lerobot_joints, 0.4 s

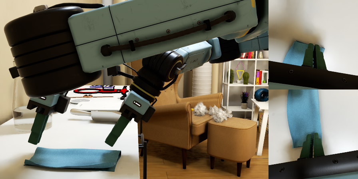R joints 77 -16 -98 81 -130 64 -117, 371 260 866, 36 40 -84, 70 -72 -4, 5. L joints 62 55 -67 98 54 -91 83, 500 380 866, 21 27 -94, 70 -71 -5, 4. Torso joints 253. Camera -109 669 1069, 70 -70 -14, -71 -71 0
{"right_j1.pos": 76.8, "right_j2.pos": -16.3, "right_j3.pos": -98.2, "right_j4.pos": 81.0, "right_j5.pos": -129.7, "right_j6.pos": 64.3, "right_j7.pos": -116.6, "right_grip.pos": 4, "left_j1.pos": 61.8, "left_j2.pos": 55.4, "left_j3.pos": -67.2, "left_j4.pos": 97.7, "left_j5.pos": 54.4, "left_j6.pos": -91.3, "left_j7.pos": 82.7, "left_grip.pos": 3, "t1.pos": 253.0}

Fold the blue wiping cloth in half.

{"right_j1.pos": 75.0, "right_j2.pos": -18.3, "right_j3.pos": -97.9, "right_j4.pos": 80.2, "right_j5.pos": -131.1, "right_j6.pos": 64.0, "right_j7.pos": -112.6, "right_grip.pos": 7, "left_j1.pos": 60.5, "left_j2.pos": 58.1, "left_j3.pos": -67.0, "left_j4.pos": 99.9, "left_j5.pos": 54.6, "left_j6.pos": -89.4, "left_j7.pos": 80.9, "left_grip.pos": 6, "t1.pos": 253.0}
